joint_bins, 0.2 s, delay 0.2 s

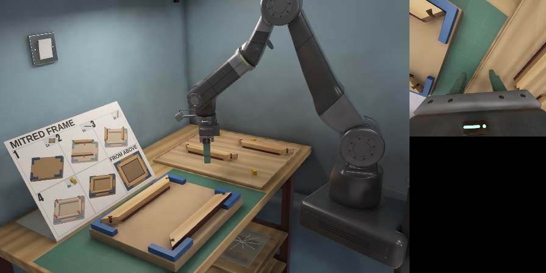R joints -29 39 91 0 50 -20, 510 172 907, -1 0 -100, 75 -67 0, 52. Torso joints 455. Base. Camera -390 1015 1470, 68 -63 -37, -69 -72 -3

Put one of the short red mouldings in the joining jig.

145 137 110 128 138 146 121 128 128 128 128
